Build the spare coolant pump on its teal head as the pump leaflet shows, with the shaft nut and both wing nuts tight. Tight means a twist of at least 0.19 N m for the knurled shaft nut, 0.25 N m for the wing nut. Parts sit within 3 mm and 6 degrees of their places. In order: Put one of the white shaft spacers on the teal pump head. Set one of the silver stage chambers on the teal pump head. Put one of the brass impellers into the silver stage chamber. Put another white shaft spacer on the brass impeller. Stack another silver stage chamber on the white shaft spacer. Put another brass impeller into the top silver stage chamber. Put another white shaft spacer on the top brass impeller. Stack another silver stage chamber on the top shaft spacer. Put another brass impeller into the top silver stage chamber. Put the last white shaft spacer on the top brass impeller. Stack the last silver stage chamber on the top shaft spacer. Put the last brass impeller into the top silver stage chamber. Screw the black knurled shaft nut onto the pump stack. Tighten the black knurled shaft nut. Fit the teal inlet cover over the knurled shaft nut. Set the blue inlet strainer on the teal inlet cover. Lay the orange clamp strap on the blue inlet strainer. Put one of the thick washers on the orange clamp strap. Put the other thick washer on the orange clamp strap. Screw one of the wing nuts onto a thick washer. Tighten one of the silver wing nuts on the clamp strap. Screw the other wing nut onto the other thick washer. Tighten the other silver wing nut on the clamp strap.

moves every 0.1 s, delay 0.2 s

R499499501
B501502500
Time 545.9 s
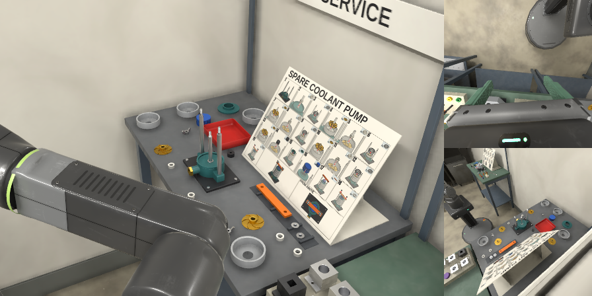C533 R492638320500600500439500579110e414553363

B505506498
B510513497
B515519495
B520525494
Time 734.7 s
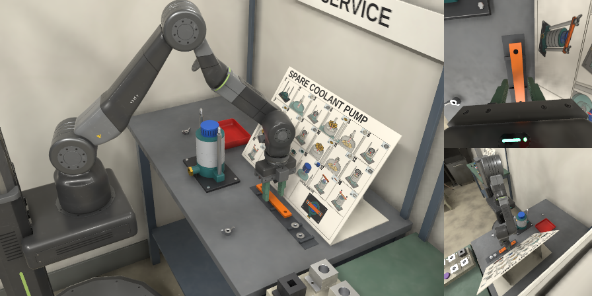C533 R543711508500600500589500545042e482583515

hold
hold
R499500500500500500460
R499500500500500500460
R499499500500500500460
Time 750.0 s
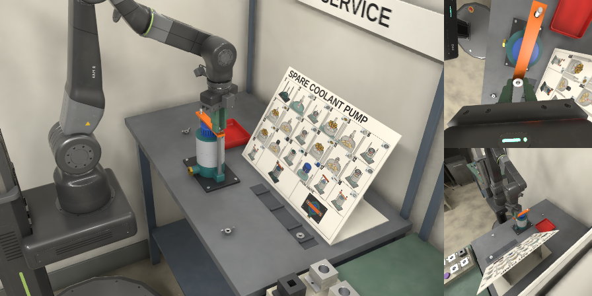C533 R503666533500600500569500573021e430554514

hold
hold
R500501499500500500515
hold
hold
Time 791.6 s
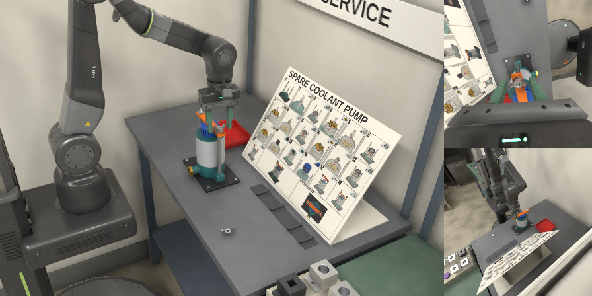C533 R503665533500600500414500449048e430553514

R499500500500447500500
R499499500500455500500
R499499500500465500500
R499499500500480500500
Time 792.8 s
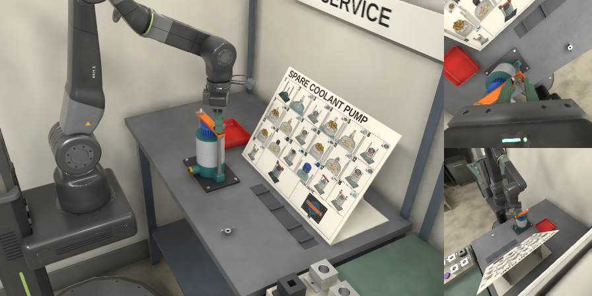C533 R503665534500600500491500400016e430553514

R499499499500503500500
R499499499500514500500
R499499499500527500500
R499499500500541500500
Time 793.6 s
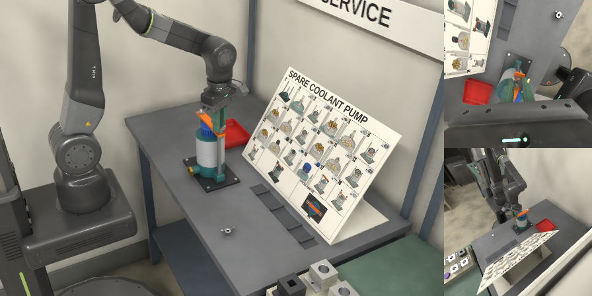C533 R503665534500600500423500437016e430553514

R499499499500556500500
R499499499500556500500
R499499499500555500500
R499499499500555500500
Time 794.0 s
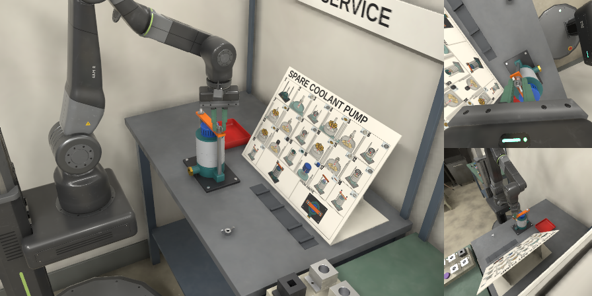C533 R503666534500600500401500515016e430553514

R499499499500556500500
R499499499500556500500
R498499499500555500500
R498499499500555500500
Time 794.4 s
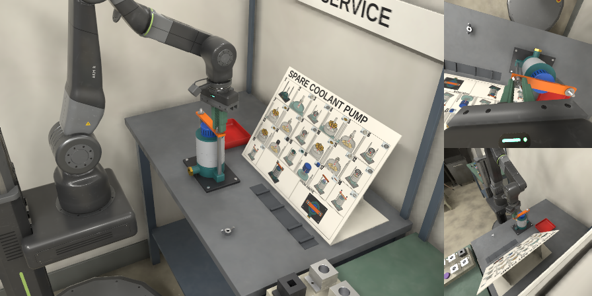C533 R503666534500600500445500583016e430554514

R498499499500556500500
R498499499500556500500
R498499499500555500500
R498498499500555500500
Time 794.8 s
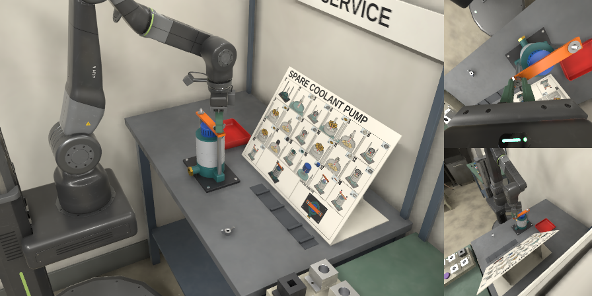C533 R503666533500600500525500597016e430554514

R498498499500556500500
R498498499500556499500
R498498500500554499500
R498499500500548500500
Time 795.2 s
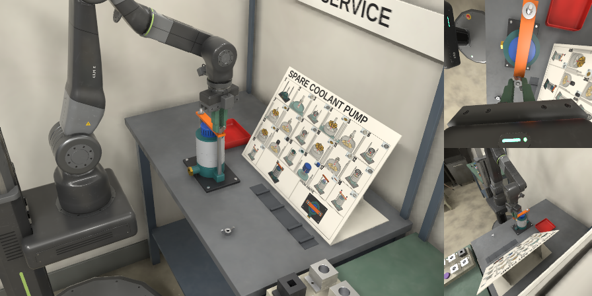C533 R503666533500600500588500547016e430553514

R498499500501540500500
R499499500501531500500
R499499499500524500500
R499499499500518500500
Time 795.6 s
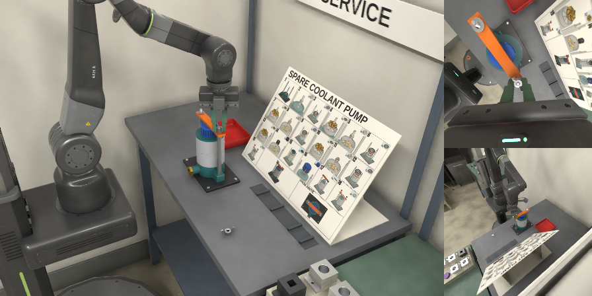C533 R503666533500600500599500489017e430553514

R499499499500514500500
R499499499500509500500
hold
hold
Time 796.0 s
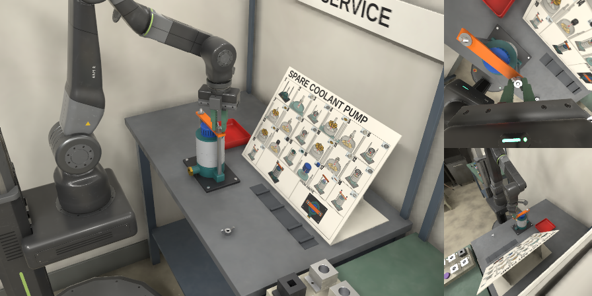C533 R503666533500600500595500470017e430553514

R499499499500501500517
hold
hold
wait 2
R499499500500501500500
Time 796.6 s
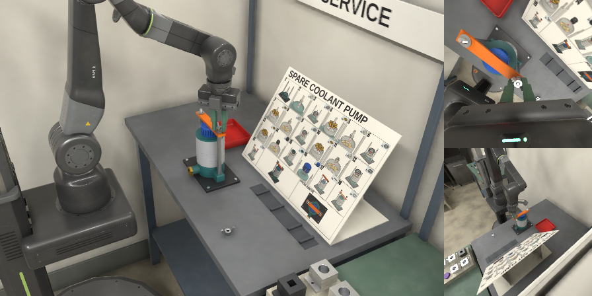C533 R503666533500600500595500469032e430553514

R499498500
R499492500
R500486497500499500500
R501485484500493500500
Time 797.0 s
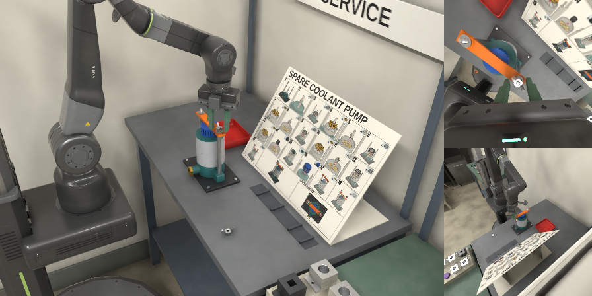C533 R503665533500600500595500468034e429553513

R502489469500485500500
R503500459500473500500
R504511456500461500500
R504518457499456500500
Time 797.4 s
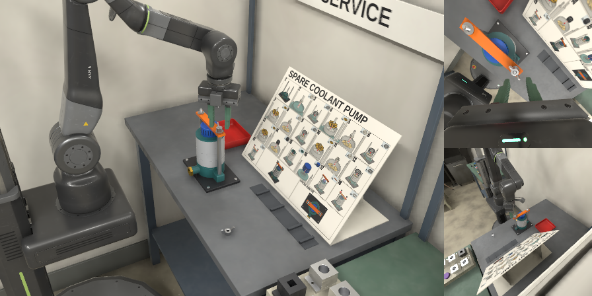C533 R503660524500600500599500484034e426552509

R504522460499454500500
R504524462499454500500
R504525462500454499500
R504527463500454499500
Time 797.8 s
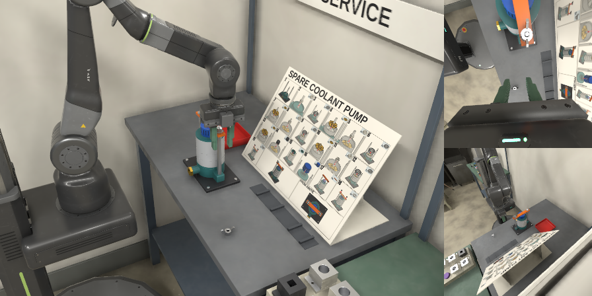C533 R505668506500600500588500548034e433554507

R504529464499454500500
R503531466499454500500
R503532469499454500500
R503535472499456499500
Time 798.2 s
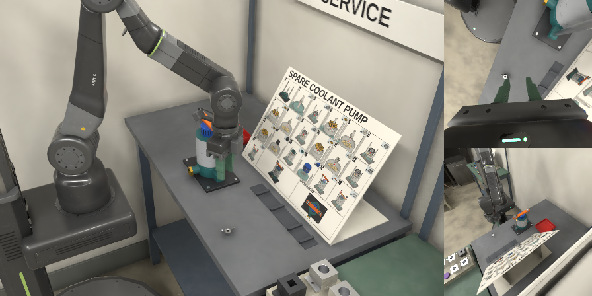C533 R507680490500600501537500593034e445557503

R503538475499459499500
R502535482500471500500
R501528490500484500500
R500519496
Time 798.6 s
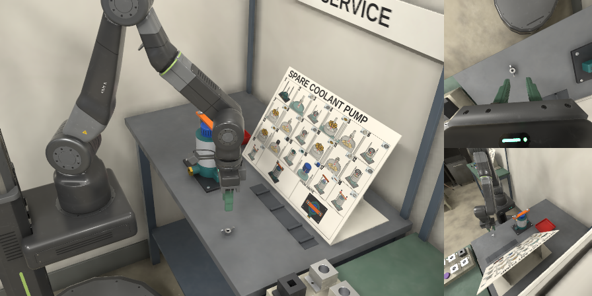C533 R509696478500600500476500597034e459564497

R498511499499498500500
R498504500
R498502500
hold
